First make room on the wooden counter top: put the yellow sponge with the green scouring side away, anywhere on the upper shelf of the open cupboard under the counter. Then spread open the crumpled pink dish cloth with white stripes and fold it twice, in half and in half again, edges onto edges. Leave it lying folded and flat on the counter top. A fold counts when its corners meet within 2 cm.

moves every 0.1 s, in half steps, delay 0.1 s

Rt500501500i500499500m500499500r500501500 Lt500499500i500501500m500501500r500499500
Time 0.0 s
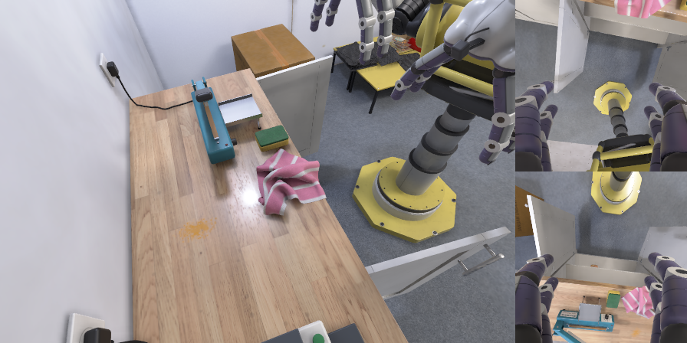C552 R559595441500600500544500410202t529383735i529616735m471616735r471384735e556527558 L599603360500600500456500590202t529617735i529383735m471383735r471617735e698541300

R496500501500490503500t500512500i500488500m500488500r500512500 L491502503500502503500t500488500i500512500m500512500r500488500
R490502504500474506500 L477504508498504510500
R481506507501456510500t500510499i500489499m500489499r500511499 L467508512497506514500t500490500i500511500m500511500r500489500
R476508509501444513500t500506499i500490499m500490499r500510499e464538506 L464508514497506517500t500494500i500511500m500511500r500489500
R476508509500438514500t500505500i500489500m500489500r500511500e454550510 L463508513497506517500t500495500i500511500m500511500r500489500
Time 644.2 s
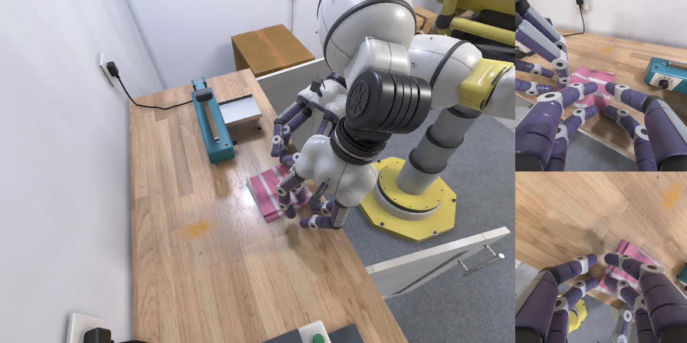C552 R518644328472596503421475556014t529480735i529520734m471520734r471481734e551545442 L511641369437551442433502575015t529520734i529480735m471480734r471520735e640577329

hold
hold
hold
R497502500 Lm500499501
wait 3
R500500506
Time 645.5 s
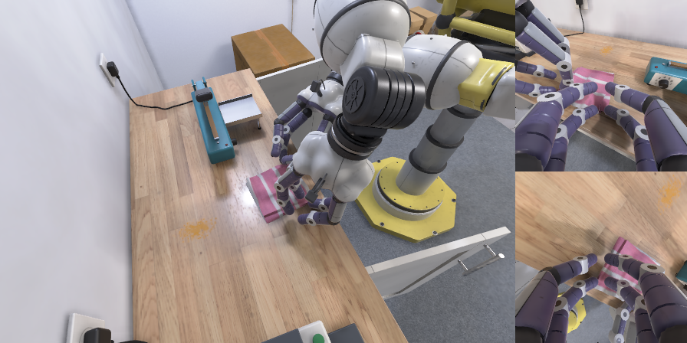C552 R518644331472596503421475556014t529480735i529520734m471520734r471481734e549544444 L511641369437551442434502575015t529520734i529480735m471480735r471520735e640577329

R497500514
R498500513
hold
R497502503
hold
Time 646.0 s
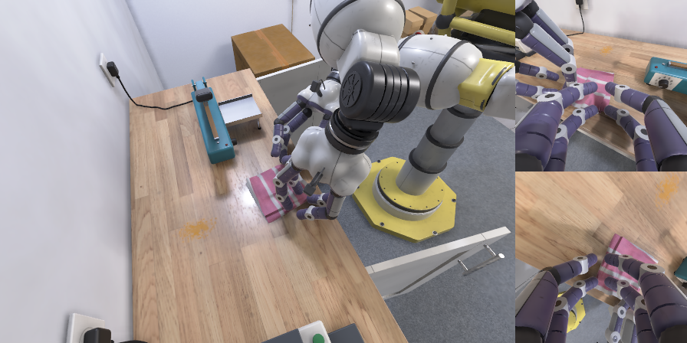C552 R517644334472596503421475556014t529480735i529520734m471520734r471481734e547542447 L511641369437551442434502575015t529520734i529480735m471480735r471520735e640577329

hold
R498496504
R498494507 Lm500498500
R497494508
R498496510 Lm500497501
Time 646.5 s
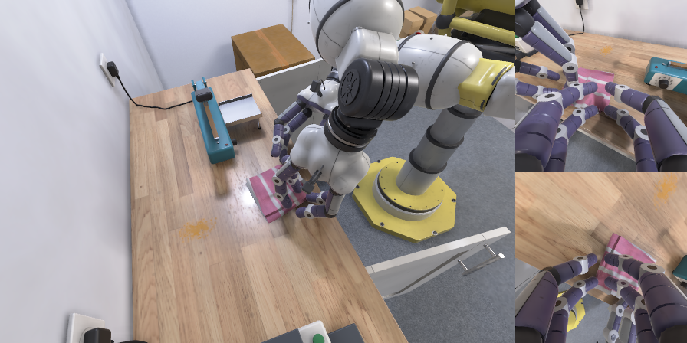C552 R517643335472596503421475556014t529480735i529520734m471520734r471481734e547542448 L511641369437551442434502575015t529520734i529480735m471480734r471520735e640577329

R498498510
R498500510
Lm500498501
hold
hold
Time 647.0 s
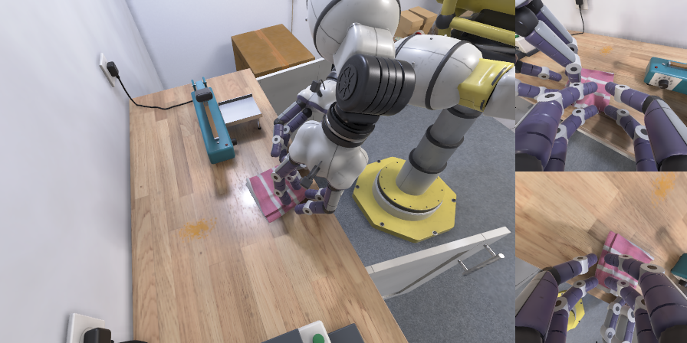C552 R516643337472596503421475556014t529480735i529520734m471520734r471481734e545541451 L511641369436551442434502575015t529520734i529480735m471479734r471520735e640577329

R500502503
R497504506
R496506507
R497506506
R500508506
R498508504
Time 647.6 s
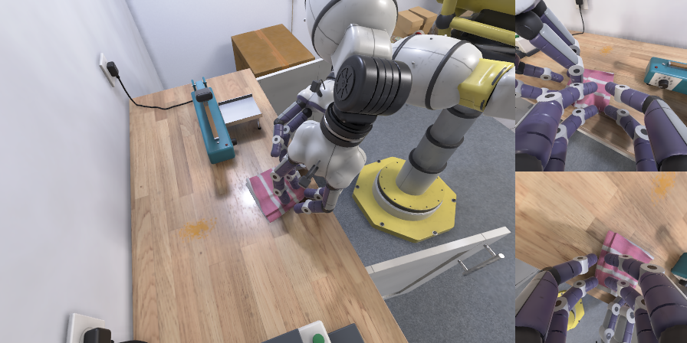C552 R516644338472596503421475556014t529480735i529520734m471520734r471481734e545541451 L511641369436551442434502575015t529520734i529480735m471480734r471520735e640577329

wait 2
R500502500
hold
R500502500
hold
R500498500r500499501 Lm500498502
R500492500
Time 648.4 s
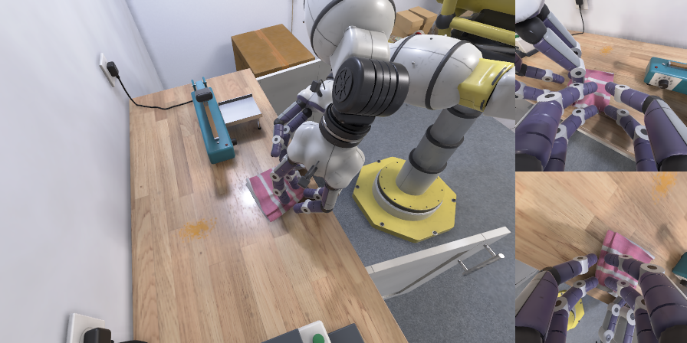C552 R516645339472596503421475556014t529480735i529520734m471520734r471481734e544541452 L511641369436551442434502575015t529520734i529480735m471480734r471520735e640577329

R500488500
R499486499 Lm500498501
R500484497e507486499
R500484497r500501499
R501488499
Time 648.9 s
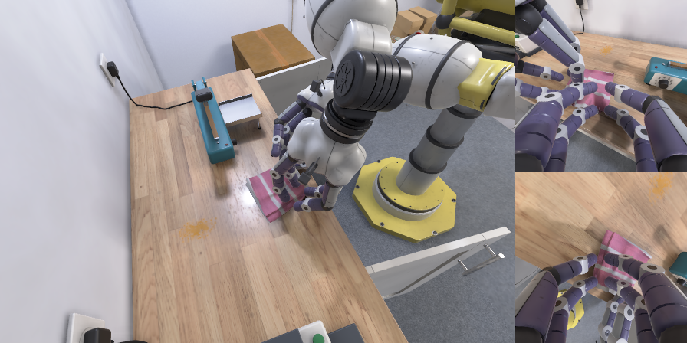C552 R516642339472596503421475556014t529480735i529520734m471520734r471479735e545539452 L511641369437551442434502575015t529520734i529480735m471480735r471520735e640577329

R500496500
Lm500498500
hold
hold
R502502490
R503506483
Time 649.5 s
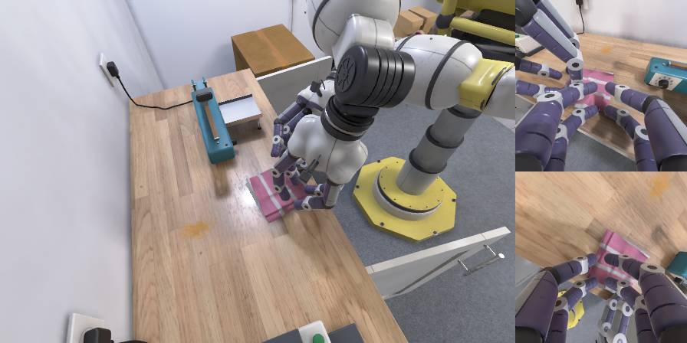C552 R516640339472596503421475556014t529480735i529520734m471520734r471481734e545538452 L511641369437551442434502575015t529520734i529480735m471480734r471520735e640577329

R503510489 Lm500498501
R499510499
R498508504
R498508504
R497506506
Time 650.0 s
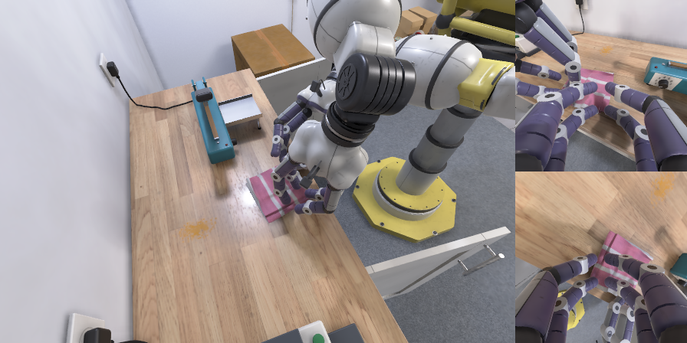C552 R516642337472596503421475556014t529480735i529520734m471520734r471481734e546540450 L511641369436551442434502575015t529520734i529480735m471480735r471520735e640577329

R497506506
R497506506
R498508504
R498508504
R498508504
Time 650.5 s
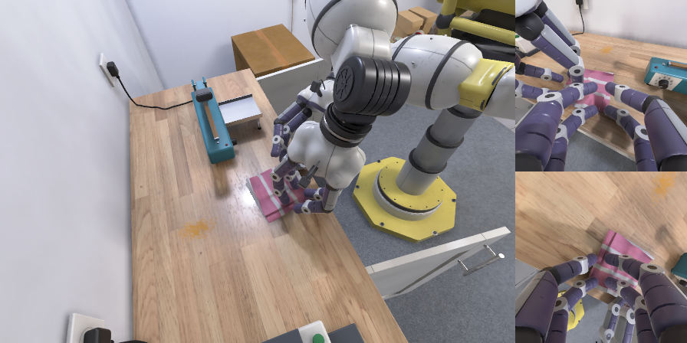C552 R516644338472596503421475556014t529480735i529520734m471520734r471481734e545540451 L511641369436551442434502575015t529520734i529480735m471480735r471520735e640577329

Rr500499501
R499506501
Rr500498502
Rr500497502
Rr500496502
R502506496
R503506492r500496502
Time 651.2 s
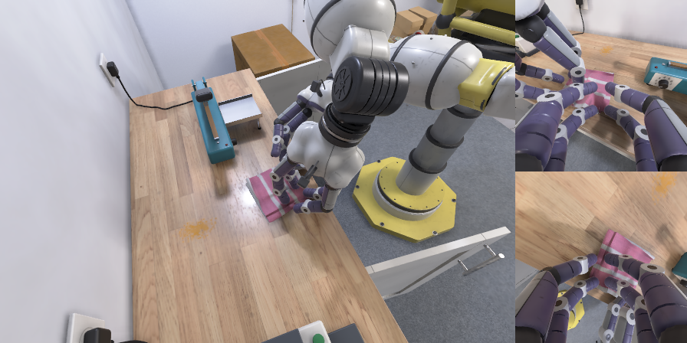C552 R515644339472596503421475556014t529480735i529520734m471520734r471482734e545540452 L511641369436551442434502575015t529520734i529480735m471480735r471520735e640577329

R505504487r500495502
R505504485r500494502
R505504485
R505504487r500494502
R505504490r500494502
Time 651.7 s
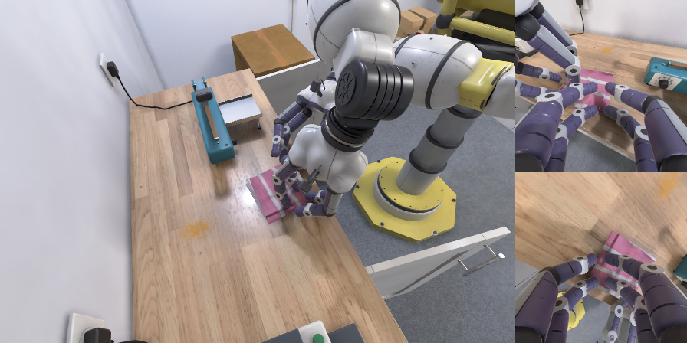C552 R516644336472596504421475556014t529480735i529520734m471520734r471482734e546542449 L511641369437551442434502575015t529520734i529480735m471480735r471520735e640577329

Rr500494502
Rr500494502
Rr500493502
Lt500497500i500504500m500502501r500496500
L499506501501498501500t500495500i500505500m500505500r500495500
R500506500 L497506503501496501500t500495500i500505500m500505500r500494500
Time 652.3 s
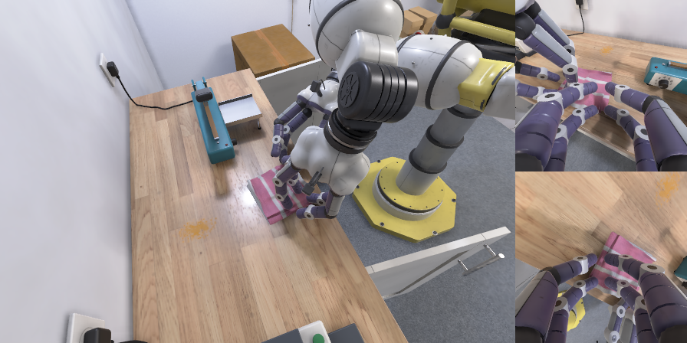C552 R517644335472596504421475556014t529480735i529520734m471520734r471481734e547542448 L511641369436551442434502575013t529519735i529480735m471480735r471519735e640577329

L497506506t500495500i500505500m500506500r500494500
L496506507501496499500t500495500i500505500m500502499r500494500
Rr500493503 L496508507t500495500i500505500m500501499r500494500
L494508505501498501500t500495500i500505500r500494500
L497506506t500495500i500506500m500502499r500495500
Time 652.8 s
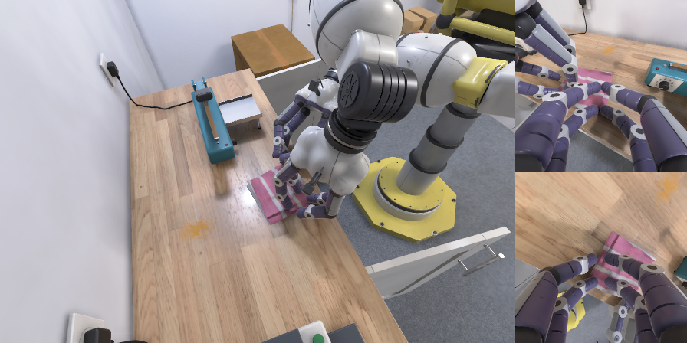C552 R517644335472596504421475556014t529480735i529520734m471520734r471481734e547542448 L510641369438551440431502573000t529511735i529488735m471481735r471510735e638577332

Lt500494499i500507499
Lt500493497i500511495m500511496r500492496
Lt500483492i500525488m500525490r500479489
Lt500474486i500538479m500538482r500467481
L499506501t500470483i500543474m500542478r500462477
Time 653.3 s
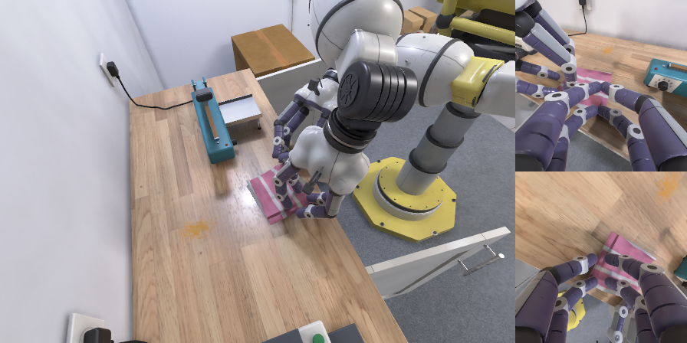C552 R517644335472596504421475556014t529480735i529520734m471520734r471480734e547542448 L510641370438551440431502572000t529509735i529489736m471483734r471503733e638578333

Li500543475m500541479
Lt500471484
hold
Li500543475
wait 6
L499496501
L499488501
L501480501
L507476502501502499500
L520478506501510499500
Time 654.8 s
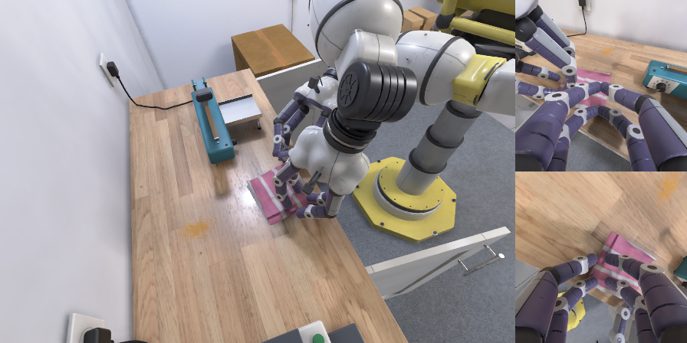C552 R517644335472596504421475556014t529480735i529520734m471520734r471480735e547542448 L510639370438551440431501572000t529508735i529490735m471484734r471503733e638576332

L535480511501516501500
L541484511501518501500
L535488511501516501500t500487494i500521490m500520492r500487492
L518494505501510499500t500491495i500516492m500514494r500492494
L507500502t500495496i500511494m500510496r500496496
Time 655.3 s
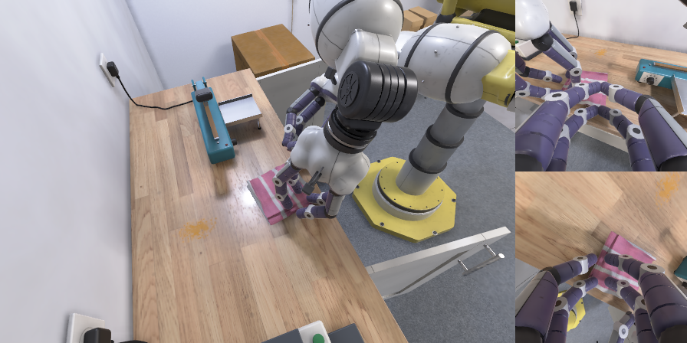C552 R517644335472596503421475556014t529480735i529520734m471520734r471480735e547542448 L518634373430551449441500581000t529508735i529489735m471484734r471503733e644572322

Lt500496496i500509495m500507497r500497497
Rr500493503 Lt500499498i500503498m500500499r500502500
L499500499t500499499
Li500502499
L499500499m500501500
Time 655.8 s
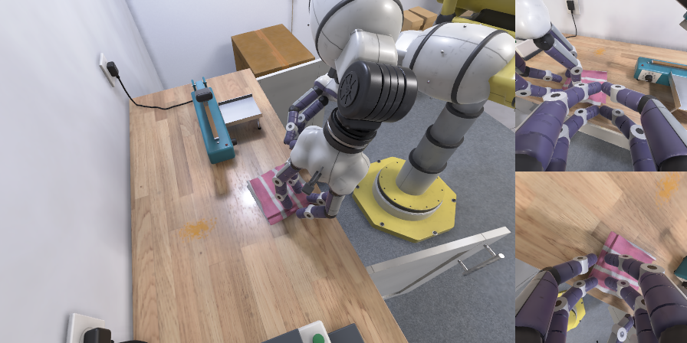C552 R517644335472596503421475556014t529480735i529520734m471520734r471480735e547542448 L518634374430552451442500582000t529511734i529489734m471485733r471508733e645572320

L499500499r500499500
hold
Lm500502500
hold
Lt500499499r500498499
R499500499r500493502 L513500502498504504500t500501500i500501499m500500499r500500499
R497486500 L537500507496510507500t500508500i500492500m500495500r500508501
R494474500r500494502 L562498505494516511500t500516501i500483501m500488501r500517502
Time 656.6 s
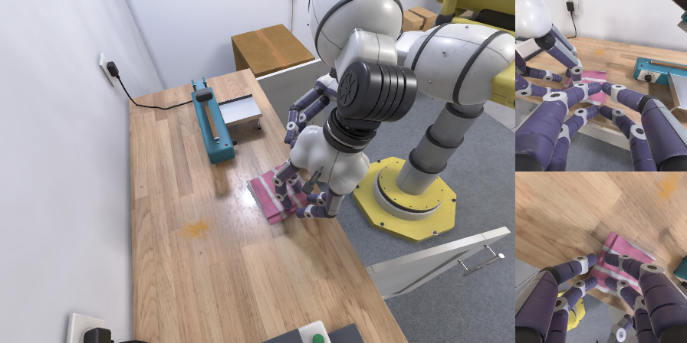C552 R517644335472596503421475556014t529480735i529520734m471520734r471478735e547542448 L520633374428550452444499583000t529513734i529489734m471485733r471509733e646572319

R493464501r500499501 L576494502493524513500t500517501i500482501m500487502r500519502
R484464509496494498500r500505498 L584492493494530511500t500510500
R473468520492486497500r500506498 L584492484495534510500t500503500i500495500m500496500r500506500
R461474531486480494500 L574492482497532506500i500499500m500499500r500501500
R455482537483476491500 L559492483498526504500t500499500i500501500
